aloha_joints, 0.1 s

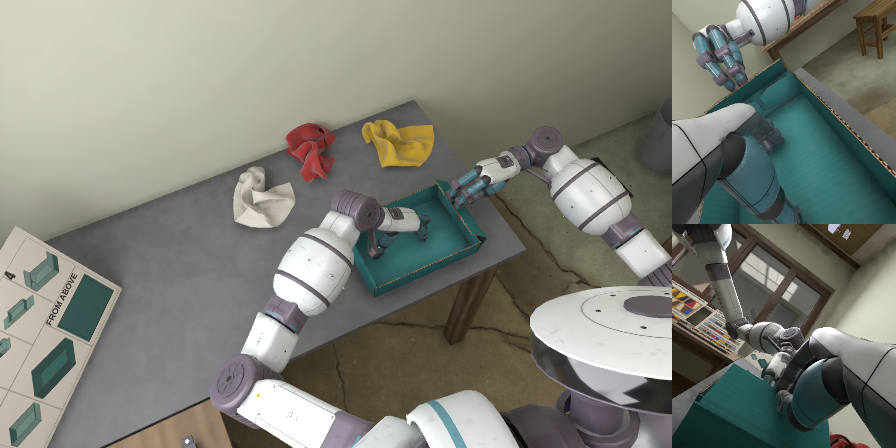R joints 62 34 -28 81 127 -82 -82, 693 -125 852, -10 74 -66, -10 66 75, 0, tips 23 56 147, 30 72 151, 6 76 152. L joints 74 37 -55 101 77 -67 -35, 673 37 760, 1 -2 -100, -13 99 -2, 111, tips 21 8 153, 30 -123 155, 6 -123 153. Torso joints 404. Base. Camera 47 354 2007, 51 -12 -85, -29 -96 -4
[1.286, 0.638, -0.952, 1.755, 1.336, -1.173, -0.617, 0.93, 0.021, 0.008, 0.153, 0.030, -0.123, 0.155, 0.006, -0.123, 0.153, 1.080, 0.599, -0.484, 1.410, 2.213, -1.429, -1.429, 0.00, 0.023, 0.056, 0.147, 0.030, 0.072, 0.151, 0.006, 0.076, 0.152, 0.404, 0.000, 0.000, 0.000]

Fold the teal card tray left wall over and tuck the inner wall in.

[1.285, 0.631, -0.965, 1.736, 1.330, -1.181, -0.622, 0.92, 0.022, 0.007, 0.154, 0.030, -0.123, 0.155, 0.006, -0.123, 0.155, 1.092, 0.609, -0.500, 1.419, 2.180, -1.424, -1.414, 0.00, 0.023, 0.053, 0.148, 0.029, 0.069, 0.150, 0.006, 0.077, 0.153, 0.403, 0.000, 0.000, 0.000]
